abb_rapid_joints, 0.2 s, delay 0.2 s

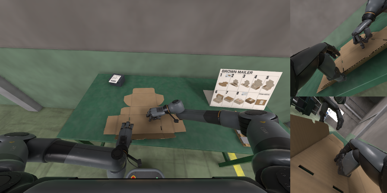R joints 49 51 -92 80 -14 39 57, 470 -36 17, -2 41 -91, -5 91 41, 0, tips 23 43 81, 23 47 124, 6 44 75, -13 40 67. L joints 32 57 -90 142 145 91 -82, 351 91 74, 50 -1 -87, -87 2 -50, 70, tips 16 -3 124, 27 -90 125, 6 -90 124, -17 -91 121. Torso joints 765. Base. Head 0 49. Camera 127 1 667, 66 0 -75, 0 -100 0
T_ROB_R: MoveAbsJ [48.9,50.7,-91.9,79.8,-14.4,38.9,57.4], vmax, fine, tool0;
T_ROB_R: g_MoveTo 0.0;
T_ROB_R: Set_thumb [23.3,43.4,80.7];
T_ROB_R: Set_index [23.4,46.5,123.6];
T_ROB_R: Set_middle [5.6,44.2,75.2];
T_ROB_R: Set_ring [-13.1,40.2,67.0];
T_ROB_L: MoveAbsJ [32.1,57.0,-89.7,141.5,144.5,91.3,-81.7], vmax, fine, tool0;
T_ROB_L: g_MoveTo 70.3;
T_ROB_L: Set_thumb [15.9,-3.1,123.7];
T_ROB_L: Set_index [27.5,-89.5,124.9];
T_ROB_L: Set_middle [5.6,-90.3,124.5];
T_ROB_L: Set_ring [-16.5,-90.7,120.7];
Set_torso [764.5];
Set_base [0.0,0.0,0.0];
Set_head [-0.1,48.8];

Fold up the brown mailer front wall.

T_ROB_R: MoveAbsJ [48.5,50.3,-92.1,79.2,-14.5,39.0,57.1], vmax, fine, tool0;
T_ROB_R: Set_thumb [23.4,44.2,80.7];
T_ROB_R: Set_index [23.5,43.1,122.3];
T_ROB_R: Set_middle [5.6,44.2,75.1];
T_ROB_R: Set_ring [-12.9,40.1,67.2];
T_ROB_L: MoveAbsJ [32.9,57.4,-88.4,141.8,147.4,90.6,-82.2], vmax, fine, tool0;
T_ROB_L: g_MoveTo 53.8;
T_ROB_L: Set_thumb [17.9,-9.5,124.5];
T_ROB_L: Set_index [27.7,-89.7,124.9];
T_ROB_L: Set_middle [5.6,-90.5,124.4];
T_ROB_L: Set_ring [-16.0,-90.6,120.7];
Set_base [-0.1,0.0,0.0];
Set_head [-0.3,48.9];
